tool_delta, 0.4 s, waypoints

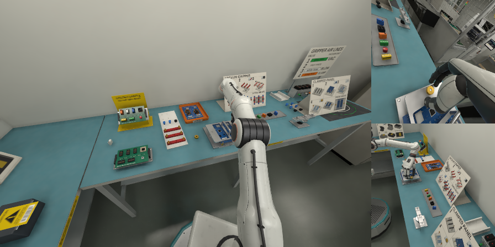R 371 592 634, 0 100 0, 81 0 -58, 46, tips 21 32 177, 33 101 178, 9 99 178, -14 59 85, -30 56 77. Base. Head 18 42. Camera 667, 0 67 74, 100 0 0

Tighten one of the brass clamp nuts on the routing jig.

R501500500500500493502t500499500i500501500m500501500r500499508l500500504 B500500500
